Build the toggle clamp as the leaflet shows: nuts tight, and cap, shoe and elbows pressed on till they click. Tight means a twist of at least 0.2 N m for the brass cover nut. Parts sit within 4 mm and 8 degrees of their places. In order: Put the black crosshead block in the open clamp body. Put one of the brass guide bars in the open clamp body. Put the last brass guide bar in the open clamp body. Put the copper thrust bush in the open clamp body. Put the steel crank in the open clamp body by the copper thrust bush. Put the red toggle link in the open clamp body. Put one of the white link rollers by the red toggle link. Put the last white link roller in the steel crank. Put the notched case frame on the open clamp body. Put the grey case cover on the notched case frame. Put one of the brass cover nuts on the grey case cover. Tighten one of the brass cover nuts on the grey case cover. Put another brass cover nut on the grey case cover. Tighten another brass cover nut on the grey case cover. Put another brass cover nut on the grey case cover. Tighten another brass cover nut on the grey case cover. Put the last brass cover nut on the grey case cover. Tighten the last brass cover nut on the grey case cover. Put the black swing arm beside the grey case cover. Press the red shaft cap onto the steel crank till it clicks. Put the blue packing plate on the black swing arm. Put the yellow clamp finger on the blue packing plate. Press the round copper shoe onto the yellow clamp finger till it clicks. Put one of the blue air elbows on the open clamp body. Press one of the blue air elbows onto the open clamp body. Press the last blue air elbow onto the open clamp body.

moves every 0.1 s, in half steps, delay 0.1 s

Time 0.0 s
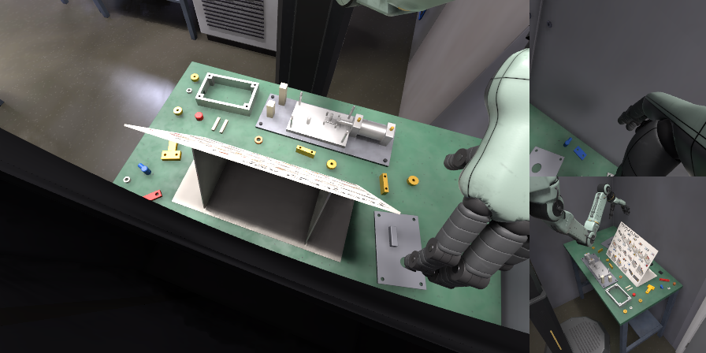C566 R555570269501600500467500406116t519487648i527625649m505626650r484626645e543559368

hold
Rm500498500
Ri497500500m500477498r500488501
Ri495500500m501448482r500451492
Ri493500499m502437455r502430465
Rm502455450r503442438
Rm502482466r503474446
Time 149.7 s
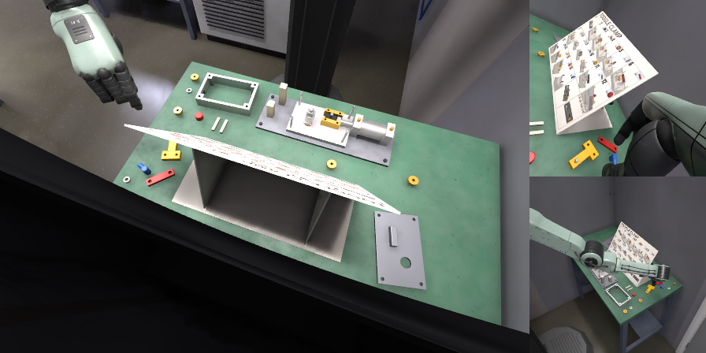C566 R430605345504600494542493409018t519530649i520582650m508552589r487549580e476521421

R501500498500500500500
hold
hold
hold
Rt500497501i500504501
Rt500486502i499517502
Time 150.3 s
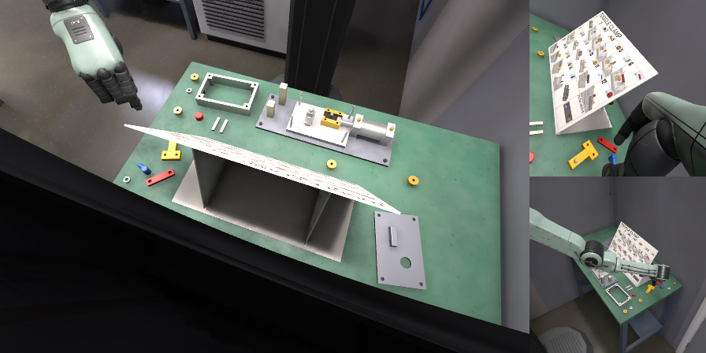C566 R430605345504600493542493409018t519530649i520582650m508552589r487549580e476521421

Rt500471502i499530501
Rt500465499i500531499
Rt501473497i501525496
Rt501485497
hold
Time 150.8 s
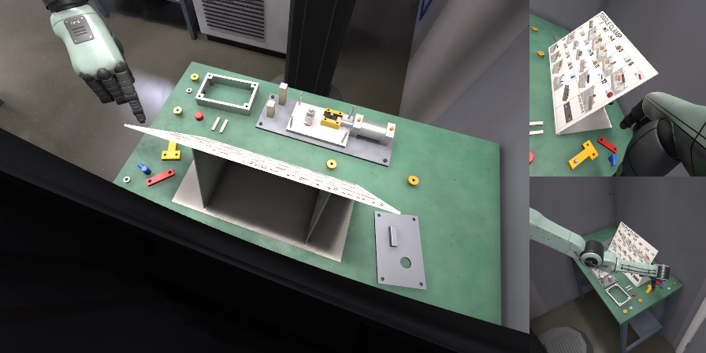C566 R430605345503600493542493409077t520491649i520622649m508552589r487549580e476521421

Rt500497499
hold
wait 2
Re503510502
Re505518504
Re505522504
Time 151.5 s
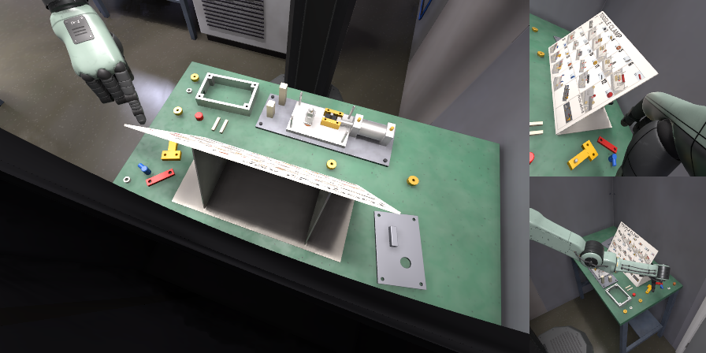C566 R430605345503600493542493409083t520487647i520625648m508552589r487549580e476522421

Re505522504
Re505524504
Re505528504
Re505530504
R500498500e505530504
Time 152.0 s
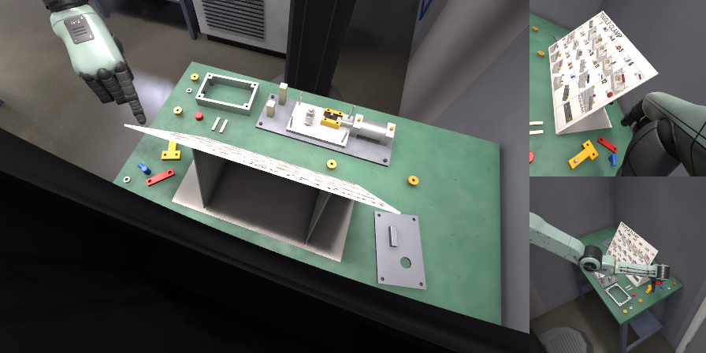C566 R430605345503600493542493409083t520487647i520625648m508552589r487549580e478529422

Re505532504
Re503534502
Re503536502
Re503536502
Re502536501
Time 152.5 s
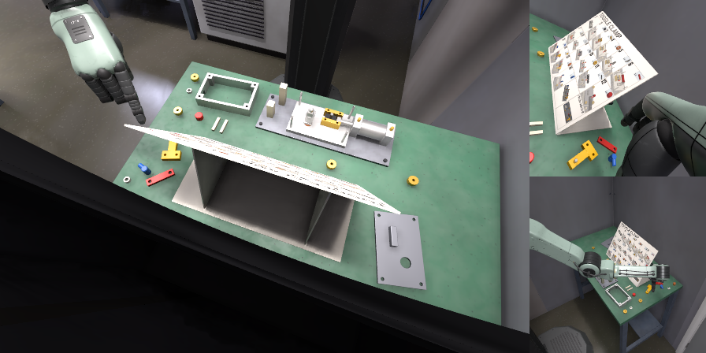C566 R430605345503600493542493409083t520487647i520625648m508552589r487549580e479539423

Re502536501
Re500536500
Re500536500
Re498536499
Re498536499
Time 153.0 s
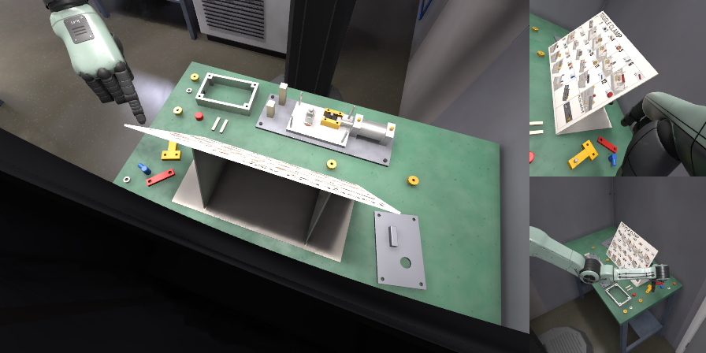C566 R430605345503600493542493409083t520487647i520625648m508552589r487549580e480549424

Re497536498
Re497534498
Re495532496
Re495532496
Re495532496
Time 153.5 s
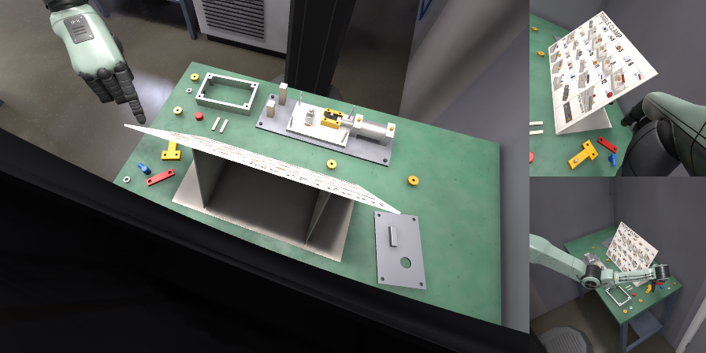C566 R430605345503600493542493409083t520487647i520625648m508552589r487549580e479559423

Re495532496
Re494530495
Re494530495
Re494530495
Re492528494
